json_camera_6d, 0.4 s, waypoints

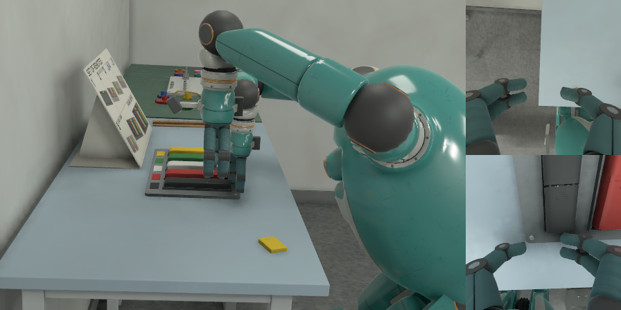R 13 81 1518, -6 95 29, -5 -29 95, 47, tips 0 -33 130, 12 32 131, -12 32 131. L -32 29 1053, -6 95 29, -5 -30 95, 47, tips 0 33 130, 12 -31 131, -12 -32 131. Base. Camera 537, 6 -96 -29
{"right": {"position": [0.013, 0.081, 1.518], "rotation": [-0.997, -0.038, -0.069, -0.054, -0.295, 0.954], "gripper": 0.047, "thumb": [0.000, -0.033, 0.130], "index": [0.012, 0.032, 0.131], "middle": [-0.012, 0.032, 0.131]}, "left": {"position": [-0.032, 0.029, 1.053], "rotation": [-0.997, -0.040, -0.068, -0.053, -0.296, 0.954], "gripper": 0.047, "thumb": [0.000, 0.033, 0.130], "index": [0.012, -0.031, 0.131], "middle": [-0.012, -0.032, 0.131]}, "base": [0.000, 0.000, 0.000]}

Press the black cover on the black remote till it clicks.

{"right": {"position": [0.012, 0.084, 1.511], "rotation": [-0.997, -0.038, -0.068, -0.054, -0.295, 0.954], "gripper": 0.048, "thumb": [0.000, -0.034, 0.130], "index": [0.012, 0.032, 0.131], "middle": [-0.012, 0.032, 0.131]}, "left": {"position": [-0.032, 0.030, 1.053], "rotation": [-0.997, -0.040, -0.068, -0.053, -0.296, 0.954], "gripper": 0.048, "thumb": [0.000, 0.032, 0.130], "index": [0.012, -0.031, 0.131], "middle": [-0.012, -0.032, 0.131]}, "base": [0.000, 0.000, 0.000]}
